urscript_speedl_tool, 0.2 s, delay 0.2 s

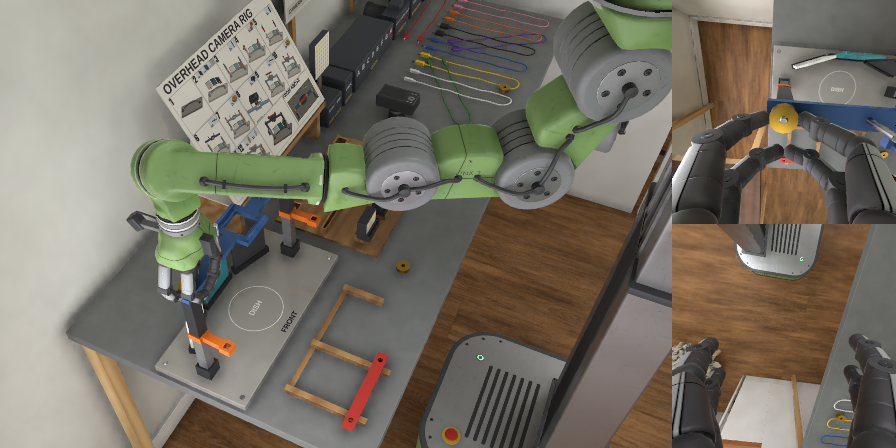R 566 941 1192, 0 100 0, -96 0 26, 126, tips 18 -74 147, 18 74 147, -18 74 147, -18 -74 147. L -218 852 652, 0 100 0, 38 0 93, 26, tips 18 20 147, 18 -22 147, -18 -7 143, -18 8 143. Base. Camera 1133, 0 73 68, 100 0 0

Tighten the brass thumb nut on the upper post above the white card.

speedl(in_tool([0.000, 0.000, 0.000, 0.00, 0.00, 0.00]), a=5) # right
rq_move(0) # right
set_thumb([0.000, 0.000, 0.000]) # right
set_index([0.000, 0.000, 0.000]) # right
set_middle([0.000, 0.000, 0.000]) # right
set_ring([0.000, 0.000, 0.000]) # right
speedl(in_tool([0.005, 0.017, -0.004, 0.00, 0.01, -0.87]), a=5) # left
rq_move(161) # left
set_thumb([0.000, 0.033, 0.000]) # left
set_index([0.000, -0.032, 0.000]) # left
set_middle([0.000, -0.073, 0.013]) # left
set_ring([0.000, 0.068, 0.013]) # left
set_base([0.000, 0.000, 0.00])
